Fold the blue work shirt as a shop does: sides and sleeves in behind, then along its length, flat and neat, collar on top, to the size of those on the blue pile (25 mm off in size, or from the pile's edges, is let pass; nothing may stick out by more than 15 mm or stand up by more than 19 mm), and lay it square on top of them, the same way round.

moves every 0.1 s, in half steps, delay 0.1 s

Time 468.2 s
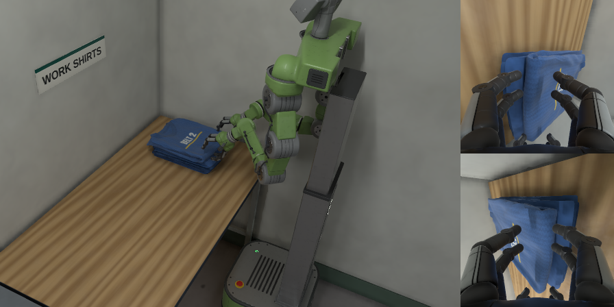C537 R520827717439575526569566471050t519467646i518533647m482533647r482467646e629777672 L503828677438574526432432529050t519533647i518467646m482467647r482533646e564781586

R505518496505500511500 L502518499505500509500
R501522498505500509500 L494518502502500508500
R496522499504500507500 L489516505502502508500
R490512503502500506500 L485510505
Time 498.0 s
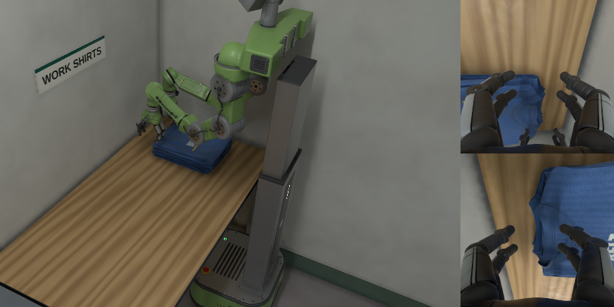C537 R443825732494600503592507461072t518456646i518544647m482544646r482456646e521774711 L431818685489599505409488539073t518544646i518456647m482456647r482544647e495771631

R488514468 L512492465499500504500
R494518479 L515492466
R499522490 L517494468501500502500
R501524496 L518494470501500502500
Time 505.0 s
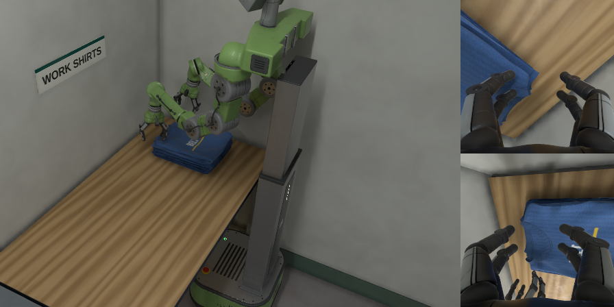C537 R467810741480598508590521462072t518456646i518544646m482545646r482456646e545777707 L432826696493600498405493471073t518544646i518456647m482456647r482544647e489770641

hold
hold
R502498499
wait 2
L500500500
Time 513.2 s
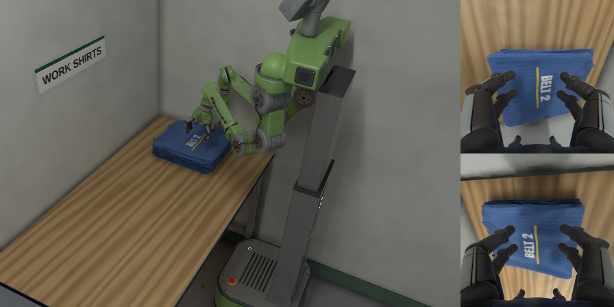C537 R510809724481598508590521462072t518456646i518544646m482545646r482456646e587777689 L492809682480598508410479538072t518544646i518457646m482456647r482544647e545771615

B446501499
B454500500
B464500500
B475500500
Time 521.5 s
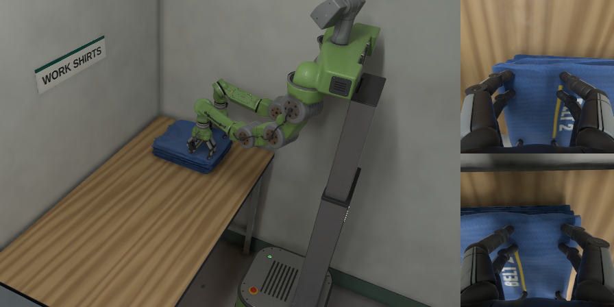C537 R510830726500600500592500461074t518456646i518546647m482545647r482457647e581770693 L492831680500600500408500539076t518544647i518452647m482454647r482543647e545764623

R503462495504500505500m500499500 L503460497502500508500t500492499i500512500m500512500r500489499
R507462494502500508500i500499500 L506460498502500508500t500501500i500502500m500501500r500502500
R508460491503500510500 L510460497502500508500t500504500i500499500r500505500
R510460491505500509500 L511462495503500510500i500496500
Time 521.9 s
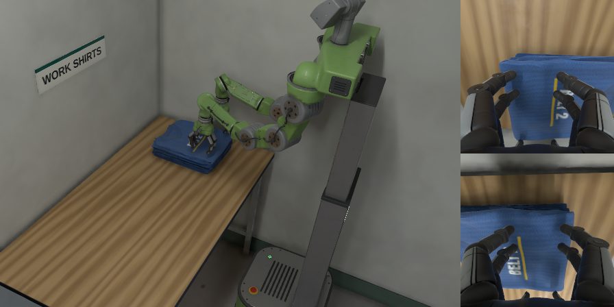C537 R511822725495600502592506461073t518456646i518545647m482544647r482456647e584771691 L493822680495600502408494539066t518540647i518458647m482460647r482539647e548764621

R512464490504500507500 L511464495505500509500
R511468488504500507500 L511466497504500507500
R511470488504500507500 L511470497502500508500
R512474490502500506500 L511474497502500506500
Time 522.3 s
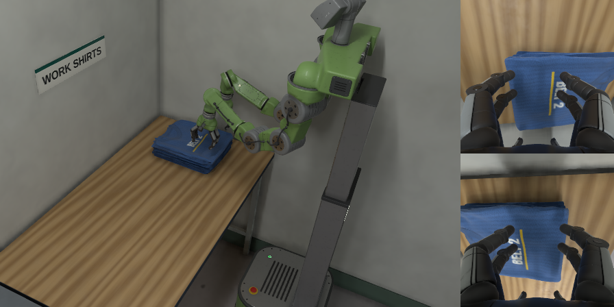C537 R513814723488599506591513461073t518456646i518545647m482544647r482456647e589772689 L495814680488599505409487538073t518544647i518456647m482456647r482544646e552766618

R510480493501500504500 L510478497501500504500
R508484493501500504500 L508484498501500504500
R505488494 L506490498
L503496497
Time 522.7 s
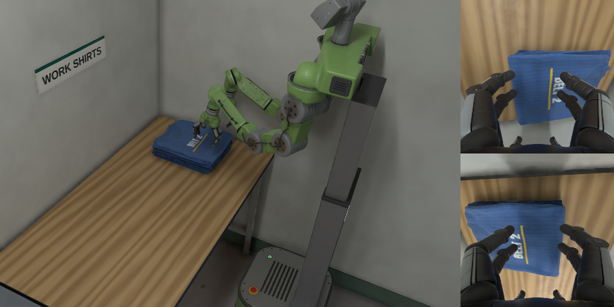C537 R514810722485599507591517462073t518456646i518545647m482544647r482456647e591772688 L497810679484599506409483538073t518544647i518456647m482456647r482544646e554766617

hold
hold
hold
hold
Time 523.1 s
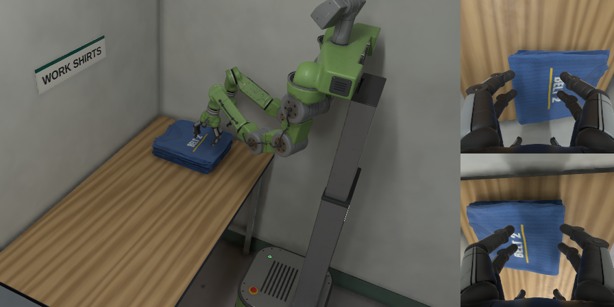C537 R514810722485599507591516462073t518456646i518545647m482544647r482456647e591772688 L497810679485599506409483538073t518544647i518456647m482456647r482544646e554766617

R503498497
R505498496 L503498497
hold
L503498497
hold
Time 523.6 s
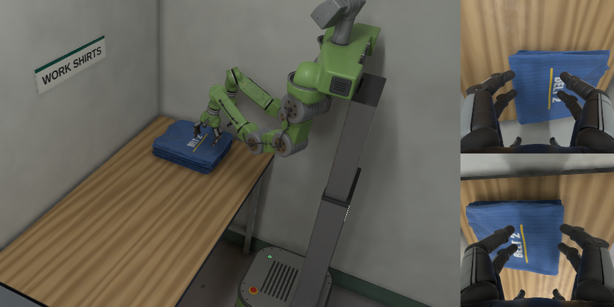C537 R515810722485599507591516462073t518456646i518545647m482544647r482456647e591772688 L497810679485599506409483538073t518544647i518456647m482456647r482544646e554766617

hold
R507498496t500498500i500501500m500502500r500498500 L507498496501500502500t500502500i500499500m500498500r500502500
R514498492502500501500t500493500i500507500m500507500r500492500 L513496494t500507500i500493500m500492500r500508500
R520496490t500487500i500512500m500513500r500487500 L520496490t500512500i500487500m500487500r500513500
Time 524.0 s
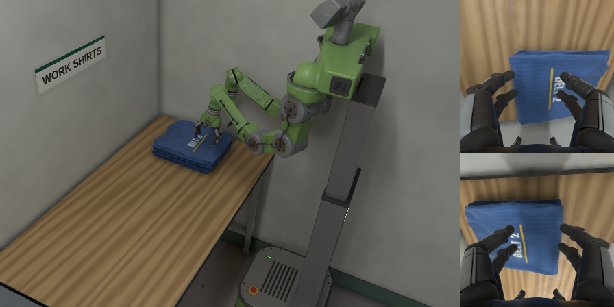C537 R516810721485599507591517462077t518454646i518546647m482546647r482454647e593773687 L498810679484598506409483538076t518546647i518454647m482454647r482546647e555767616

R525496486501500502500t500484500i500517500m500517500r500483500 L527496486t500516500i500483500m500483500r500517500
R531496484t500481500i500518500m500518500r500482500 L531496484501500502500t500517500i500482500m500482500r500518500
R535496483501500502500t500485501i500519500m500518500r500482500 L535496483t500515501i500482500m500482500r500518500
R538496482 L540496480501500502500t500514500r500513500
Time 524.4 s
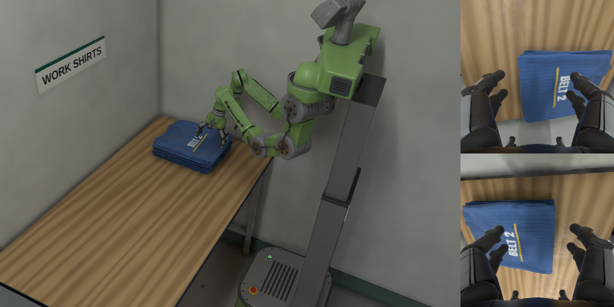C537 R522809718483598508591519462120t518432647i518568647m482568647r482433647e599775684 L504809676483598507409481538118t518567647i518433647m482433647r482567647e560769612

R544496479501500502500t500494500 L542496479t500507500
R545496476501500502500t500496500 L546496478501500502500i500498499m500498500
R547496475501500502500 L545496476
R547494477501500502500 L547496475501500502500
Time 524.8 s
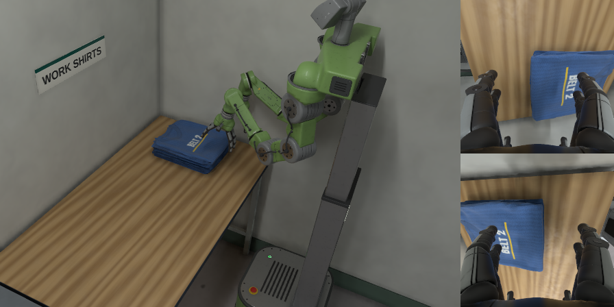C537 R532808714481598508590521462126t518425647i518574647m482574647r482426647e609776680 L514808671481598508410479538126t518574647i518426647m482426647r482574647e567771605

R547496477501500502500t500501500 L547494477501500502500
R546498478502500501500 L546496478501500502500
R542496479502500501500 L542496481501500502500
R540496480501500502500 L538498482501500502500
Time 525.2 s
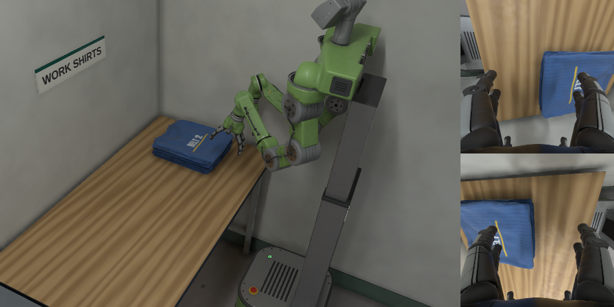C537 R542807709479597510590523462126t518426647i518574647m482574647r482426647e620777675 L524807667479597509410477538126t518574647i518426646m482426647r482574647e573773598

R536498481 L537498483
R533498484 L531496484501500502500
R528498488501500502500 L527496486
R520498490 L522498489
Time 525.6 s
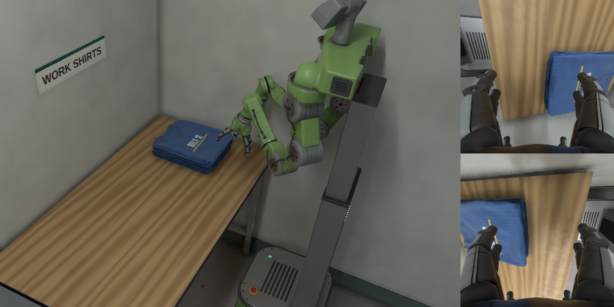C537 R549807706478597510589525462126t518426647i518574647m482574647r482426647e627777672 L531807663477597509411475538126t518574647i518426646m482426647r482574647e576774593

R514498492 L515498493
L507500496
hold
R502500499
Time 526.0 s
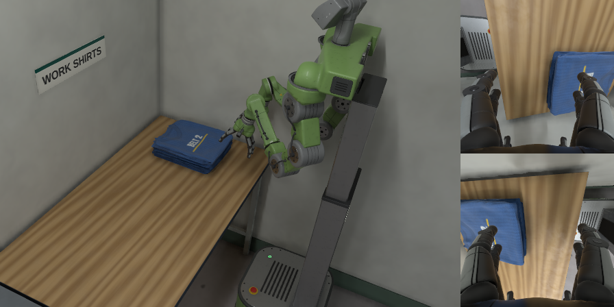C537 R550807705477597510589525462126t518426647i518574647m482574647r482426647e629777671 L533807663477597509411476538126t518574647i518426646m482426647r482574647e577774592

hold
hold
hold
B502500500
B509500500
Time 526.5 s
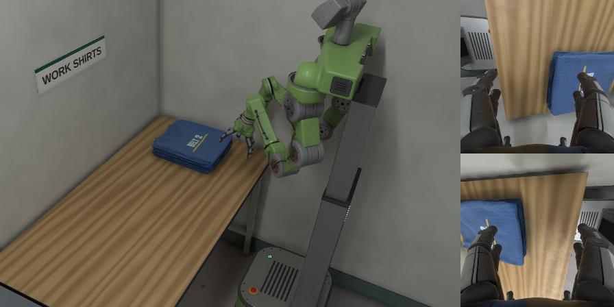C537 R551807705477597510589525462126t518426647i518574647m482574647r482426647e629777671 L532806663477597509411476538126t518574647i518426646m482426647r482574647e577774592

B519500500
B530500500
L490504503 B538500500
B545500500
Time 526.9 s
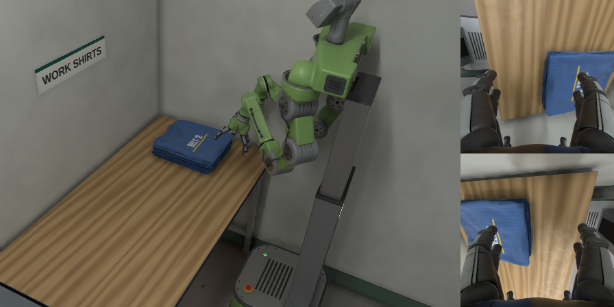C537 R540806710477597510589525462126t518426647i518574647m482574647r482426647e618777676 L522806667477597509411475538126t518574647i518426646m482426647r482574647e566774597

B551500500
B554500500
B555500500
R501498498 B554500500
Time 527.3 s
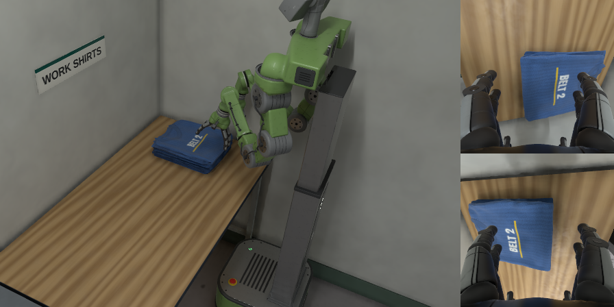C537 R518807719478597510589524462126t518426647i518574647m482574647r482426647e597777685 L500807677478597509411476538126t518574647i518426646m482426647r482574647e544774606

B552500500
B547501500
B541501500
B533500500
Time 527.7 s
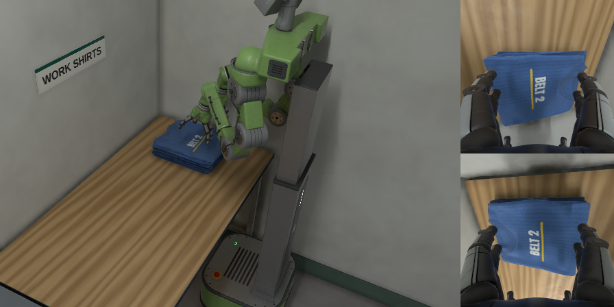C537 R498807727478597510589524462126t518426647i518574647m482574647r482426647e577777692 L480807685478597509411476538126t518574647i518426646m482426647r482574647e525774614

B525500500
B515500500
hold
hold
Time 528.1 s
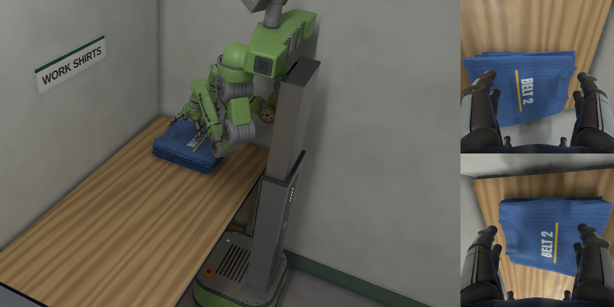C537 R491807730478597510589524462126t518426647i518574647m482574647r482426647e571776695 L473807688478597509411476538126t518574647i518426646m482426647r482574647e518774616

L501498498500498500500t500499500i500502501m500501500r500498500 B500500500
L490500501t500493500i500508501m500507500r500493500
L479504506499496498500t500488500i500513501m500512500r500488500
L475506507499494498500i500511500m500511500r500489500
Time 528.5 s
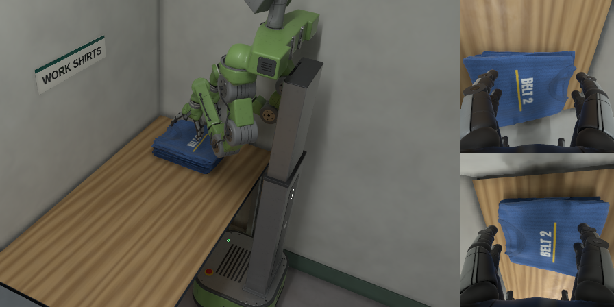C537 R492806730477597510589525462126t518426647i518574647m482574647r482426647e570777696 L472807688478597508410476536118t518567647i518433648m482433647r482567647e517774618

L473504508499492498500t500492499i500510499m500510499r500490499
L471504509501490498500t500494499i500509499m500510499r500490499
L469504509501488498500t500495499i500510499m500511499r500490499
L467508508499488496500t500494500i500511500m500512500r500488500
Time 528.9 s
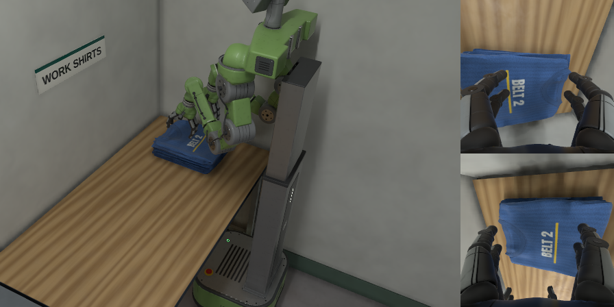C537 R491807730478597510589525462126t518426647i518574647m482574647r482426647e570777696 L465808690480598507407479529096t518557646i518446647m482446646r482554646e514773623

L461510510499488496500t500493500i500505500m500506500r500494500
L457510511501486496500t500492500i500506500m500506500r500494500
L457512511501484496500t500492500i500505500m500504500r500496500
L457512511499482496500t500500501i500506500m500506500r500494500
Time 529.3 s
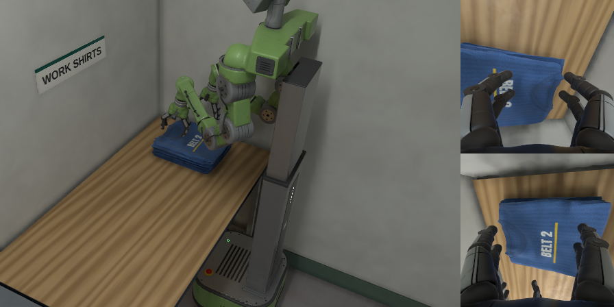C537 R491807730478597510589525462126t518426647i518574647m482574647r482426647e570777696 L456811693483598504403483519079t518549646i518453646m482454646r482546646e508772629

L457514511499482496500t500490500i500521498m500522498r500478498
L459516510501482496500t500499500i500501500m500501500r500499500
L463516509501482496500t500496499r500504500
L464518507501482496500t500501500m500489501
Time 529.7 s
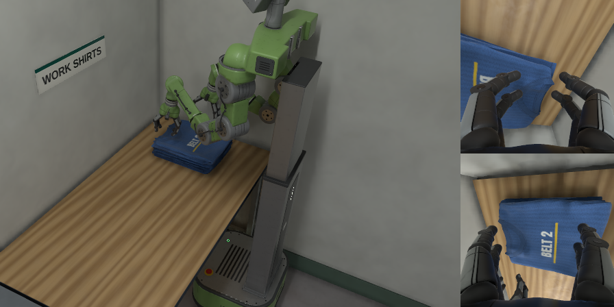C537 R492807730477597510589525462126t518426647i518574647m482574647r482426647e570777695 L446815695487599501401487506068t518545647i518461646m482461646r482539646e501771636

L466518506501480496500
L470518505501480496500i500498500
L471518502501482498500
L473520502501482498500
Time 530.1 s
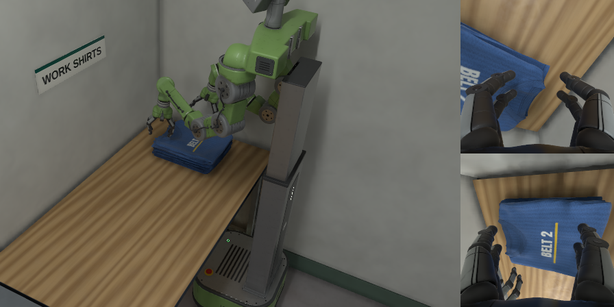C537 R491807730478597510589525462126t518426647i518574647m482574647r482426647e571777695 L439819697490600499401490491072t518544647i518456647m482456647r482544646e495769639

L475520501501482498500
L479522498502482499500
L483522499500484500500
L489522499502484499500
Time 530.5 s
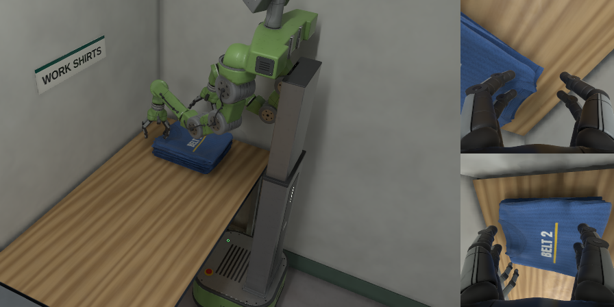C537 R491807730478597510589525462126t518426647i518574647m482574647r482426647e571777695 L434825697492600498403492478072t518544647i518456647m482456647r482544646e491769642

L494524500502488499500
L498528499500492500500
L499528498
L501528498
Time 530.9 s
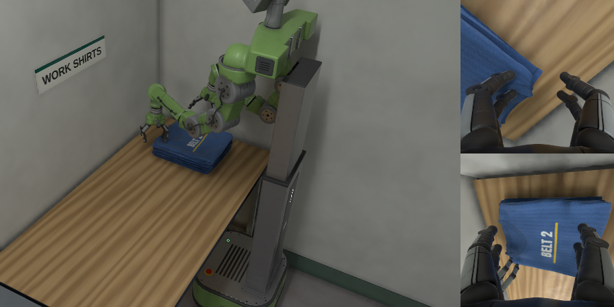C537 R491807730478597510589525462126t518426647i518574647m482574647r482426647e571777695 L433831697493600498405493471072t518544647i518456647m482456647r482544646e490769642

L501522498
L502518499
L501514498
L501508498
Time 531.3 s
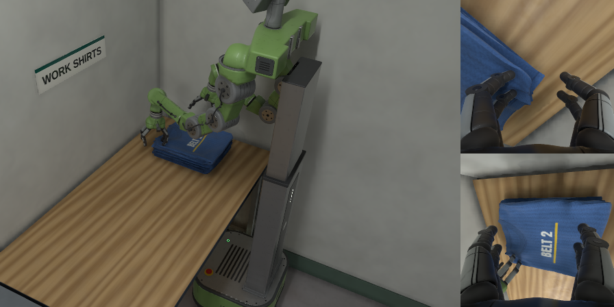C537 R492807730478597510589525462126t518426647i518574647m482574647r482426647e571777695 L433835697493600498405493471072t518544647i518456647m482456647r482544646e490770642

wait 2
L501504498
hold
L501504498
L499504496
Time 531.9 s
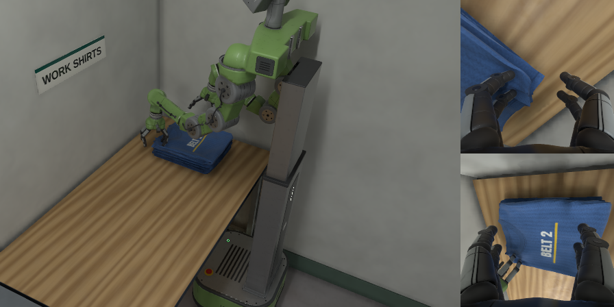C537 R492807730477597510589525462126t518426647i518574647m482574647r482426647e570777695 L433836697493600498405493471072t518544647i518456646m482455647r482544646e490770642

L498504494
L496504495i500500501m500501500
L496504495
L494502493
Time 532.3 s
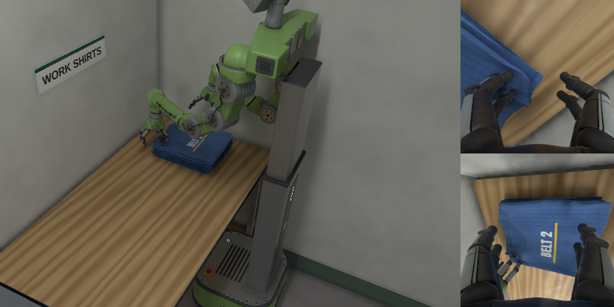C537 R492807730477597510589525462126t518426647i518574647m482574647r482426647e570777695 L432836697494600498405493471075t518544647i518453646m482455647r482544646e490770642

L493504492i500503501
L493504492m500502500
L493504492501500502500i500506500
L491504492i500507500
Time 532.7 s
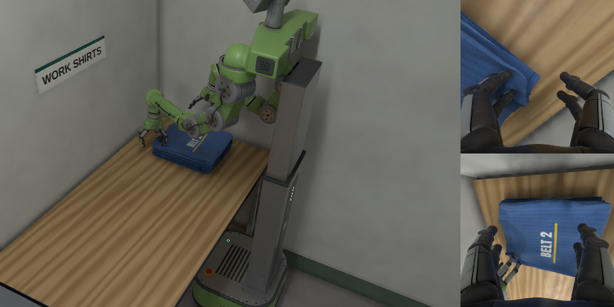C537 R492807730477597510589525462126t518426647i518574647m482574647r482426647e570777696 L431836696494600498405494470078t518544647i518451647m482455647r482544646e489769642

L491504490i500509500m500502500
L491504490i500509500
L491502492i500509500
L492502494
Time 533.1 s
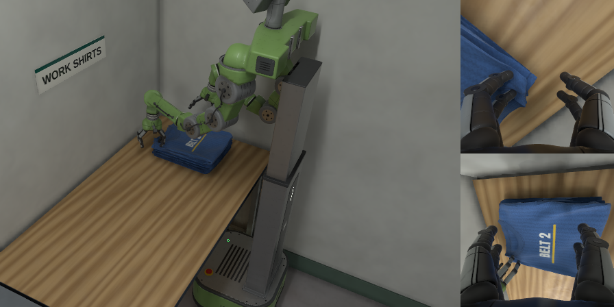C537 R492807730477597510589525462126t518426647i518574647m482574647r482426647e570777696 L429836695494600499405494470074t518544647i518455646m482455647r482544646e488769642

L494502493i500507500m500503500
L496502493
L496502495
L496500495i500503501
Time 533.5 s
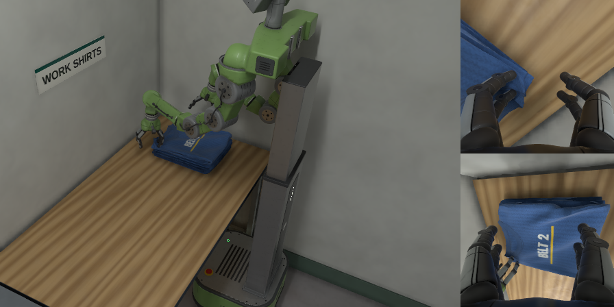C537 R492807730477597510589525462126t518426647i518574647m482574647r482426647e570777695 L428836694494600499405494471070t518544647i518458646m482455646r482544646e487769642

hold
L499502496i500502501m500504500
Li500501500
hold
L501500498i500501500
L501492498
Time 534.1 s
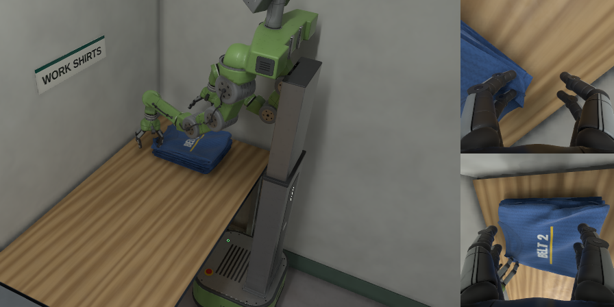C537 R492807730477597510589525462126t518426647i518574647m482574647r482426647e570777695 L428836694494600499405493471071t518544647i518458647m482456646r482544646e487769642

L499480498i500500499
L499472498
L501470498i500498500m500499500
L504472499500504500500m500498500
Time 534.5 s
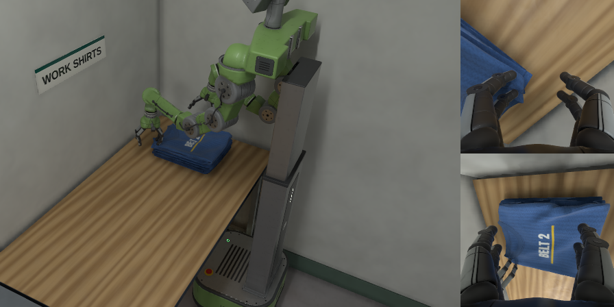C537 R491807730478597510589524462126t518426647i518574647m482574647r482426647e571777695 L427831694493600499405493471071t518544647i518458646m482458647r482544646e488769641

L504474499498508501500
L504474499499512502500i500499500m500498500
L504476499499514502500
L506478500499516502500
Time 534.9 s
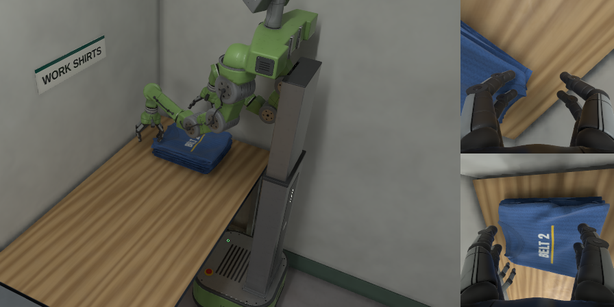C537 R492807730478597510589525462126t518426647i518574647m482574647r482426647e571777695 L428825694491600499403491479072t518544647i518456647m482456647r482544646e488768641

L508480500499518502500
L509480502499518502500
L513482500499518502500
L513482500499518502500
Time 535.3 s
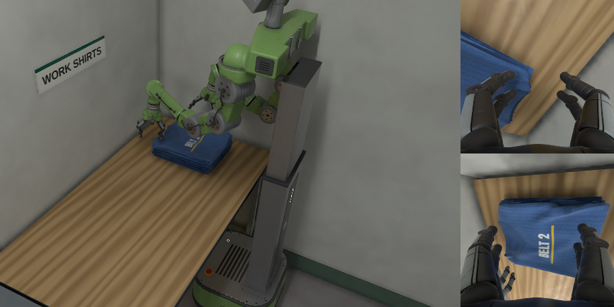C537 R491807730478597510589525462126t518426647i518574647m482574647r482426647e571777695 L430821695489599499401489493073t518544647i518456647m482456647r482544646e490768641

L515482502501520502500
L517482501501520504500
L517482501499518504500
L520482502499518504500
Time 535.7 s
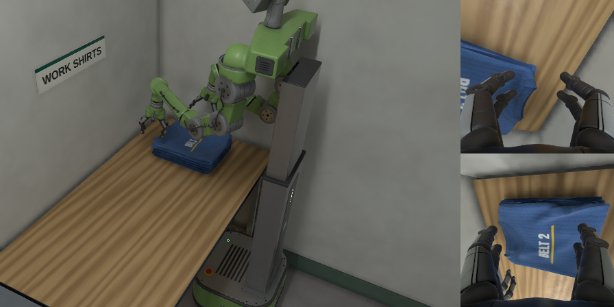C537 R491807730478597510589525462126t518426647i518574647m482574647r482426647e571777695 L433817695486599501401486507073t518544647i518456647m482456647r482544646e493769639

L525482505501518504500
L529482506501518504500
L531484505501518504500
L533486505501516504500
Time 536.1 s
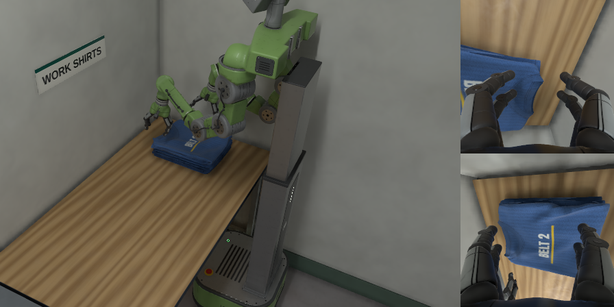C537 R491807730478597510589525462126t518426647i518574647m482574647r482426647e570777695 L439814697483599504404483521073t518544647i518456647m482456647r482544646e498770637

L533486505501516502500
L531486505501514502500
L529488506501512504500
L528490504499512502500
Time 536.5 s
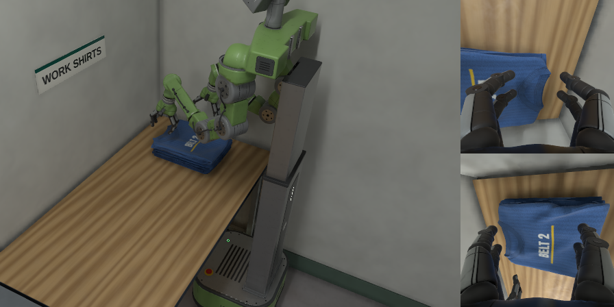C537 R491807730478597510589525462126t518426647i518574647m482574647r482426647e570777695 L445811699481598506407480531073t518544647i518456647m482456647r482544646e502771635

L526492505501510502500
L524494503501508502500
L518494503501508502500
L511496501
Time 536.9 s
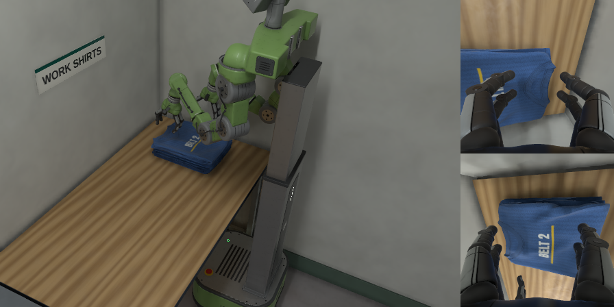C537 R492807730478597510589525462126t518426647i518574647m482574647r482426647e570777696 L450810700480598508410479538073t518544647i518456647m482456647r482544646e504771634

hold
hold
hold
hold
R507502496t500502500i500497500m500497500r500502500
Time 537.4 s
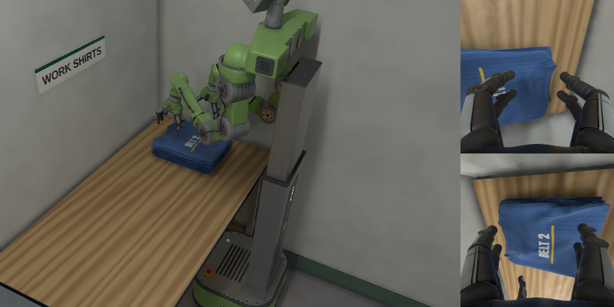C537 R491807730478597510589525462126t518426647i518574647m482574647r482426647e570777696 L450810700480598508410479538073t518544647i518456647m482456647r482544646e504771634

R513504494t500508500i500491500m500492500r500508500
R517506493499500498500t500511499i500488499m500489499r500511499
R520510492t500510499i500490499m500490499r500510499
R522512491499500498500t500508499i500490499m500491499r500510499
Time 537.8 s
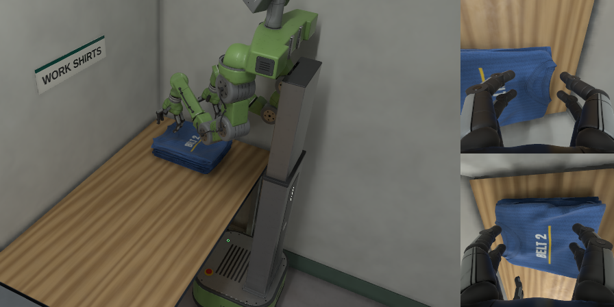C537 R495808729478597509589524462109t518437647i518562647m482562647r482437647e574776694 L450809700480598508410479538073t518544647i518456647m482456647r482544646e504771634

R524512491499500498500t500506500i500488500m500489500r500512500
R526514490499500496500t500505500i500488500m500488500r500512500
R526514490t500506500i500488500m500488500r500513500
R526512488499500498500t500507500i500495500m500496500r500505500
